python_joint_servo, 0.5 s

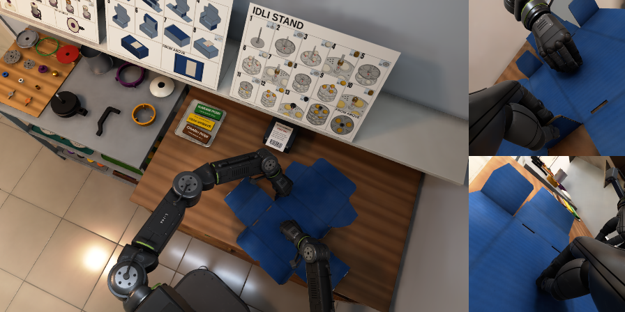R joints 44 27 -57 83 80 -55 -44, 519 -14 813, 4 17 -98, 20 96 17, 0, tips 10 41 102, 15 38 104, 3 40 103, -11 42 102, -23 44 92. L joints 77 21 -91 48 121 -61 -76, 617 90 857, 3 0 -100, 0 100 0, 0, tips 13 -31 104, 17 -41 105, 2 -42 105, -12 -42 103, -23 -40 92. Torso joints 711. Base. Camera 250 -7 2122, 27 24 -93, 67 -74 0
right.servo_j([0.771, 0.465, -0.993, 1.457, 1.393, -0.955, -0.766])
right.gripper.move(0.000)
right.move_thumb(0.010, 0.041, 0.102)
right.move_index(0.015, 0.038, 0.104)
right.move_middle(0.003, 0.040, 0.103)
right.move_ring(-0.011, 0.042, 0.102)
right.move_little(-0.023, 0.044, 0.092)
left.servo_j([1.336, 0.367, -1.596, 0.838, 2.114, -1.071, -1.329])
left.gripper.move(0.000)
left.move_thumb(0.013, -0.031, 0.104)
left.move_index(0.017, -0.041, 0.105)
left.move_middle(0.002, -0.042, 0.105)
left.move_ring(-0.012, -0.042, 0.103)
left.move_little(-0.023, -0.040, 0.092)
torso.move(0.711)
base.move(0.000, 0.000, 0.000)

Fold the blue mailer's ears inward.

right.servo_j([0.765, 0.456, -0.997, 1.430, 1.394, -0.950, -0.786])
right.move_thumb(0.015, 0.055, 0.095)
right.move_index(0.017, 0.029, 0.100)
right.move_middle(0.004, 0.036, 0.102)
right.move_ring(-0.011, 0.043, 0.102)
left.servo_j([1.338, 0.397, -1.603, 0.910, 2.092, -1.019, -1.297])
left.move_thumb(0.019, -0.067, 0.082)
left.move_index(0.015, -0.021, 0.094)
left.move_middle(0.005, -0.031, 0.099)
left.move_ring(-0.009, -0.035, 0.099)
